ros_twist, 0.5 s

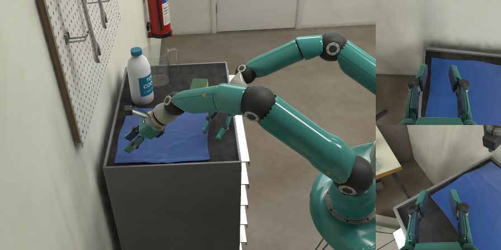R 514 266 1049, -9 83 -55, 97 20 14, 42. L 686 480 1045, 58 42 -70, 69 -71 15, 42. Camera -274 1101 1945, 59 -54 -60, -71 -70 -6

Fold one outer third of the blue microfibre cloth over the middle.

right_twist: {linear: {x: 0.014, y: 0.056, z: -0.070}, angular: {x: 0.02, y: 0.28, z: -0.34}}
right_gripper: {position: 0.042}
left_twist: {linear: {x: 0.065, y: 0.020, z: -0.064}, angular: {x: 0.28, y: 0.08, z: -0.44}}
left_gripper: {position: 0.042}
